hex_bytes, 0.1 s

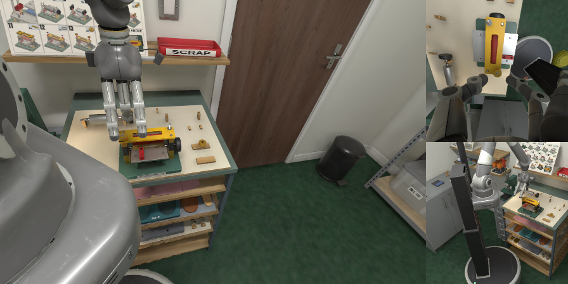R -192 341 484, 0 100 0, 33 0 -95, 38, tips 0 -32 175, 30 124 157, 0 29 178, -30 125 157. Base. Camera 1374, 9 66 74, 99 -13 0

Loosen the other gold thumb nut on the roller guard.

7AD824881804804A39C0E800800800800800800800800800800800800800800800
